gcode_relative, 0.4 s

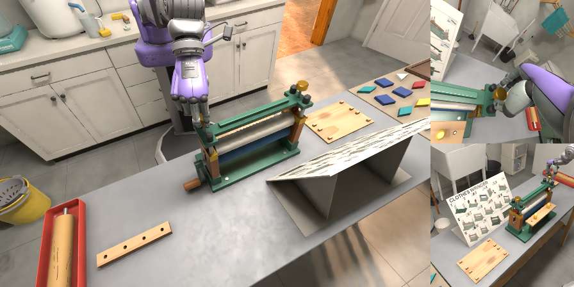R 641 197 275, 0 0 -100, 100 1 0, 23, tips 14 28 122, 24 66 123, 5 66 123, -8 28 64, -17 31 57. Base. Camera 991 240 586, -65 -4 -76, 2 100 -7

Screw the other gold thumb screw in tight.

G91 G1 X1.2 Y-0.3 Z0.1 A-0.3 B-0.1 C-16.5 S8.5
